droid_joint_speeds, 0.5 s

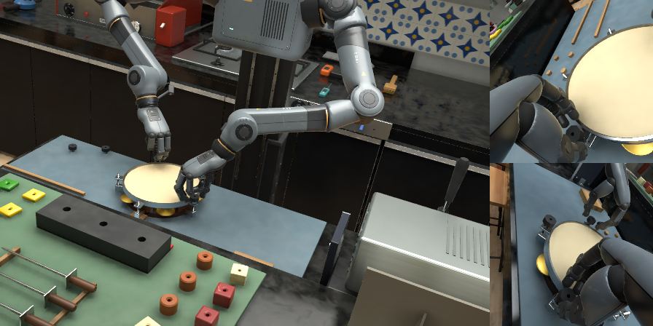R joints 7 77 -61 129 21 -27 29, 365 -179 83, -2 0 -100, 67 74 -1, 18, tips 16 28 123, 25 63 124, 6 63 124, -13 42 57. L joints 32 36 -64 100 33 -47 20, 514 -4 81, -1 0 -100, -64 76 1, 31, tips 17 -23 124, 26 -71 124, 6 -70 124, -13 -40 66. Torso joints 939. Base. Camera 1590 373 815, -85 -20 -48, -30 94 14

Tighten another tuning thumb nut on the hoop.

[-0.66, -1.00, 0.44, -0.06, -1.16, -1.25, 1.26, 0.97, -0.002, -0.017, 0.004, 0.000, 0.007, 0.001, 0.000, 0.004, 0.001, 0.000, 0.003, 0.000, -0.41, -0.69, 0.25, -0.25, -1.37, -0.93, 1.58, 0.78, 0.000, -0.010, 0.000, -0.002, 0.016, 0.000, 0.000, 0.010, 0.000, 0.000, 0.000, 0.000, 0.001, 0.000, 0.000, 0.000]
